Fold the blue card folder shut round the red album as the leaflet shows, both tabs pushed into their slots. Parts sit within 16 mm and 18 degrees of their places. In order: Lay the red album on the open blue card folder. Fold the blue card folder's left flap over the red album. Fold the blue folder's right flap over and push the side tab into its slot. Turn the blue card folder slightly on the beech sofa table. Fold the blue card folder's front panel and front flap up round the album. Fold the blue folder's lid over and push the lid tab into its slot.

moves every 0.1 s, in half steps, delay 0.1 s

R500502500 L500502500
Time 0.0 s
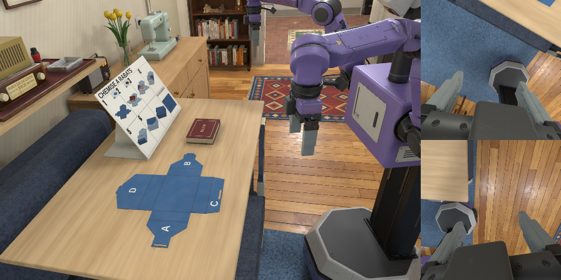C533 R544603627500600500495500600094e608564575 L549607415500600500495500600094e628557444

B500500504
B500500514
B500500528
R499506496 L502510496 B501500541
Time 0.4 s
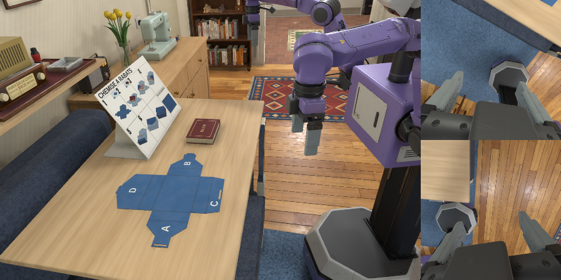C533 R541603625500600499493501600094e607564574 L551607412500600500493500600094e629557443

R499506493 B501500552
L502510496 B500500562
R499508496 L503508497 B499501569
B500501573
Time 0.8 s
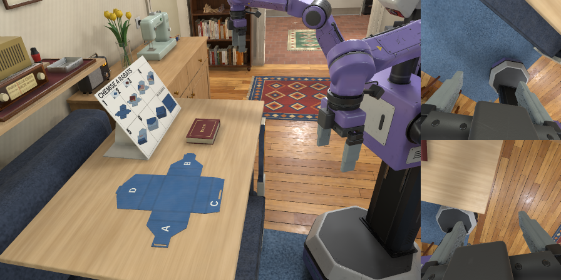C533 R522603603501600500477501597094e597564565 L567607395501600500476500597094e637557439

B500501575
B500501575
B500501572
B500501567
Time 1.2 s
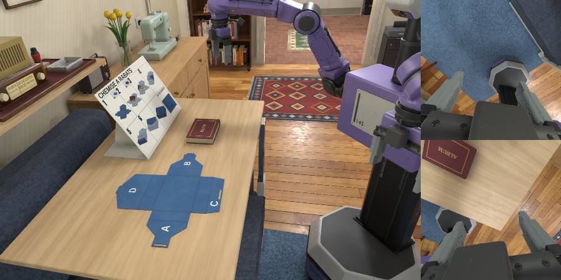C533 R502603569501600500456501590094e583564549 L593607376500600500455500589094e651557435

B499501559
B499501550
R500508503 B500501538
R500508503 L497508500 B500501525
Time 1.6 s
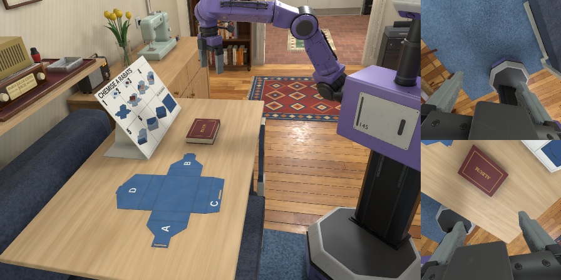C533 R493603541501600500441500581094e576564534 L615607367500600500441500581094e663557434

B500501511
R501508504 L496508501 B504501503
R501508504 B514501499
B526501497
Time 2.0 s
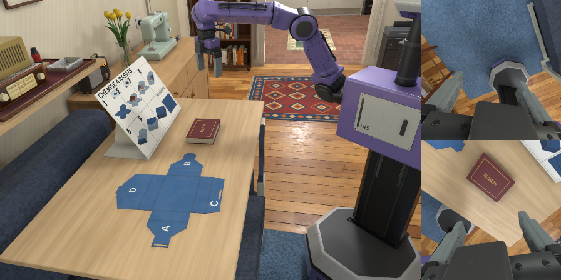C533 R491603535500600500438500579094e574564529 L619606365500600500438500578094e666557434

B537500494
B547500492
B555500494
B560500494
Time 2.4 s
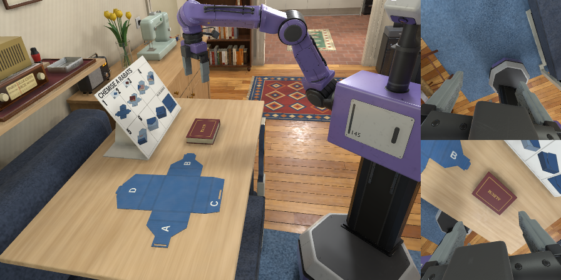C533 R477603522500600500438500578094e562564520 L606607353500600500438500578094e655557425

B564499494
B566499494
B566499496
B563499497
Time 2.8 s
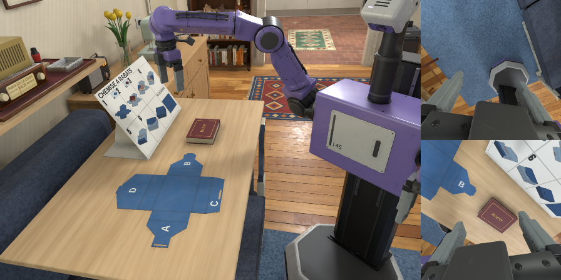C533 R456603506501600500438500579094e541564503 L583607336500600500438500579094e633557408

B558499497
B551499498
B542499499
B532499500
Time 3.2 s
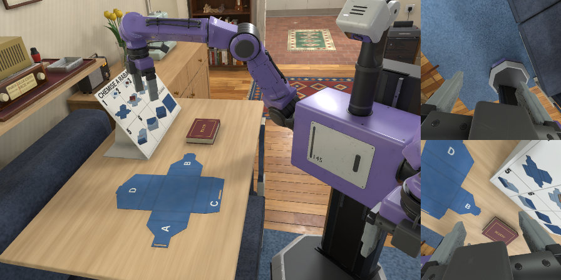C533 R437604493501600500439500579094e522564488 L563607321501600500439500579094e613557392

B521499501
B510499501
B502499498
B499499492
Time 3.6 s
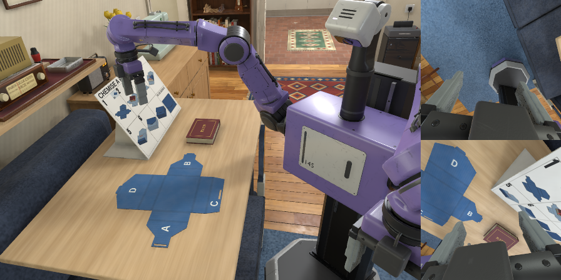C533 R431604488501600500439500579094e514564482 L556607317501600500439500579094e605557386

B499499482
B500499473
R497510503 L496508501 B500499464
B500499457
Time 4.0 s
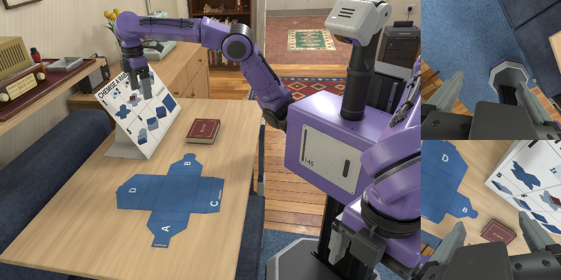C533 R434603499501600500444500583094e516564486 L549607320500600500444500583094e602557386

B500499449
R503506503 B500499443
L499508501 B500499437
B500499432
